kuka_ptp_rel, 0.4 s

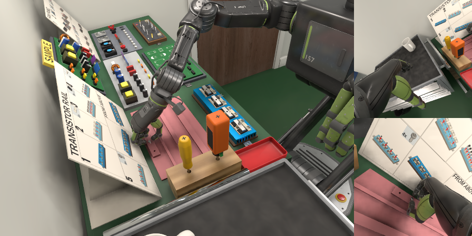R joints 101 22 -115 68 74 -53 63, 670 -142 814, 0 0 -100, 100 -10 0, 7, tips 18 31 107, 18 63 108, 7 44 74, -10 40 66, -21 40 60. L joints 102 50 -46 98 76 -115 38, 458 289 1124, 0 0 -100, -100 0 0, 96, tips 15 12 123, 21 -106 124, 4 -106 125, -13 -107 122, -28 -104 102. Torso joints 275. Base. Camera 814 425 1431, -30 -67 -68, -87 49 -10

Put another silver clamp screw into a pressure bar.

R: GRIP(0.1)
R: SET_thumb({thumb_x 0.0, thumb_y 2.5, thumb_z 0.0})
R: SET_index({index_x 1.3, index_y -6.6, index_z 0.2})
